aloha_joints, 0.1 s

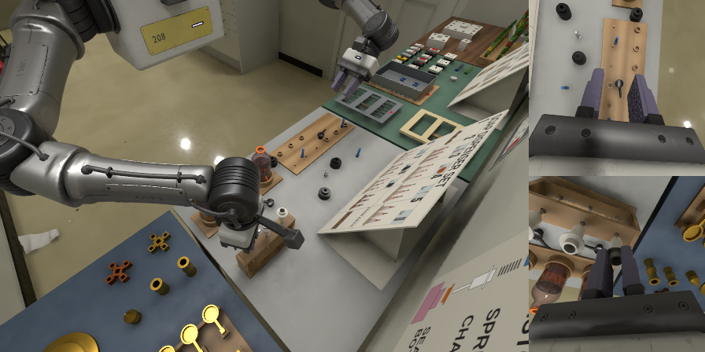R joints 76 36 -88 81 80 -82 15, 601 -222 143, 0 0 -100, 50 -87 0, 14. L joints 58 65 -67 105 117 -65 113, 470 270 206, -5 -70 -71, -100 7 0, 32. Torso joints 379. Base. Camera 789 -329 608, -47 41 -78, 69 73 -3
[1.013, 1.143, -1.164, 1.829, 2.037, -1.138, 1.971, 0.34, 1.334, 0.632, -1.532, 1.415, 1.397, -1.438, 0.267, 0.15, 0.379, 0.000, 0.000, 0.000]

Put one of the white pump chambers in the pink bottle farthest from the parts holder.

[1.012, 1.143, -1.164, 1.829, 2.037, -1.137, 1.971, 0.34, 1.342, 0.634, -1.528, 1.421, 1.402, -1.448, 0.268, 0.10, 0.379, 0.000, 0.000, 0.000]
